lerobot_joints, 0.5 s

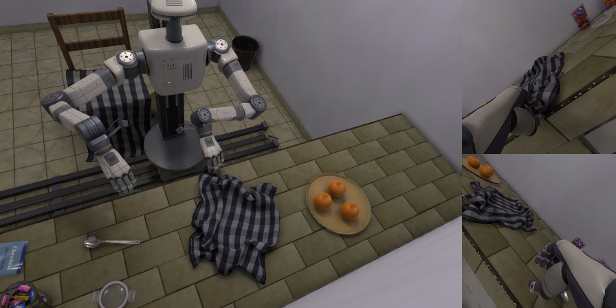R joints 77 65 -54 94 81 -66 6, 624 -355 122, 19 7 -98, 92 33 21, 35, tips 15 22 125, 21 71 125, 4 72 125, -12 72 122, -27 75 109. L joints 68 15 -71 105 13 -93 72, 605 -23 9, 38 0 -92, -92 0 -38, 0, tips 16 -51 119, 21 -59 124, 4 -69 124, -12 -63 122, -27 -66 109. Torso joints 538. Camera 1170 -318 1044, -47 33 -82, 40 91 13
{"right_j1.pos": 77.2, "right_j2.pos": 65.2, "right_j3.pos": -53.7, "right_j4.pos": 93.8, "right_j5.pos": 80.8, "right_j6.pos": -66.2, "right_j7.pos": 6.1, "right_grip.pos": 36, "right_thumb_x.pos": 15.0, "right_thumb_y.pos": 21.8, "right_thumb_z.pos": 124.6, "right_index_x.pos": 21.0, "right_index_y.pos": 71.5, "right_index_z.pos": 125.3, "right_middle_x.pos": 4.1, "right_middle_y.pos": 71.6, "right_middle_z.pos": 125.4, "right_ring_x.pos": -12.4, "right_ring_y.pos": 72.5, "right_ring_z.pos": 121.8, "right_little_x.pos": -27.1, "right_little_y.pos": 74.5, "right_little_z.pos": 109.2, "left_j1.pos": 68.1, "left_j2.pos": 15.3, "left_j3.pos": -71.4, "left_j4.pos": 105.0, "left_j5.pos": 13.2, "left_j6.pos": -93.0, "left_j7.pos": 72.3, "left_grip.pos": 0, "left_thumb_x.pos": 16.3, "left_thumb_y.pos": -50.5, "left_thumb_z.pos": 118.8, "left_index_x.pos": 21.2, "left_index_y.pos": -59.4, "left_index_z.pos": 124.5, "left_middle_x.pos": 4.2, "left_middle_y.pos": -69.2, "left_middle_z.pos": 123.8, "left_ring_x.pos": -12.3, "left_ring_y.pos": -63.5, "left_ring_z.pos": 121.9, "left_little_x.pos": -27.2, "left_little_y.pos": -65.6, "left_little_z.pos": 109.4, "t1.pos": 537.6}

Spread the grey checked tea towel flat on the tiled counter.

{"right_j1.pos": 77.2, "right_j2.pos": 65.2, "right_j3.pos": -53.7, "right_j4.pos": 93.7, "right_j5.pos": 80.8, "right_j6.pos": -66.2, "right_j7.pos": 6.1, "right_grip.pos": 36, "right_thumb_x.pos": 15.2, "right_thumb_y.pos": 22.4, "right_thumb_z.pos": 124.9, "right_index_x.pos": 20.9, "right_index_y.pos": 70.7, "right_index_z.pos": 125.5, "right_middle_x.pos": 4.1, "right_middle_y.pos": 71.1, "right_middle_z.pos": 124.9, "right_ring_x.pos": -12.5, "right_ring_y.pos": 73.2, "right_ring_z.pos": 121.7, "right_little_x.pos": -27.1, "right_little_y.pos": 74.7, "right_little_z.pos": 109.2, "left_j1.pos": 70.2, "left_j2.pos": 14.8, "left_j3.pos": -68.5, "left_j4.pos": 106.2, "left_j5.pos": 17.3, "left_j6.pos": -96.7, "left_j7.pos": 70.0, "left_grip.pos": 0, "left_thumb_x.pos": 18.7, "left_thumb_y.pos": -65.1, "left_thumb_z.pos": 111.6, "left_index_x.pos": 20.0, "left_index_y.pos": -43.1, "left_index_z.pos": 119.4, "left_middle_x.pos": 4.2, "left_middle_y.pos": -64.8, "left_middle_z.pos": 123.0, "left_ring_x.pos": -12.3, "left_ring_y.pos": -61.9, "left_ring_z.pos": 121.9, "left_little_x.pos": -27.2, "left_little_y.pos": -63.4, "left_little_z.pos": 109.4, "t1.pos": 537.5}
